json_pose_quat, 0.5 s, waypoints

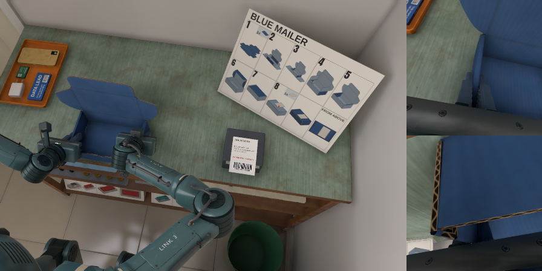R 534 -146 27, 65 3 -76, -4 100 0, 10. L 478 63 46, 73 3 -68, 2 -100 -2, 8. Base. Camera 156 -402 984, 40 7 -92, 19 -98 1
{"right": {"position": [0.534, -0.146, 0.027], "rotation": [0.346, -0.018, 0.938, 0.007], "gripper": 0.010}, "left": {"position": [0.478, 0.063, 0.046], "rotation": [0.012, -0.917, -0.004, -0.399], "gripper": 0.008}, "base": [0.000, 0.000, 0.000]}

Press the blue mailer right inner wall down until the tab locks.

{"right": {"position": [0.534, -0.146, 0.010], "rotation": [0.341, -0.021, 0.940, 0.008], "gripper": 0.009}, "left": {"position": [0.479, 0.063, 0.045], "rotation": [0.017, -0.917, -0.002, -0.398], "gripper": 0.000}}
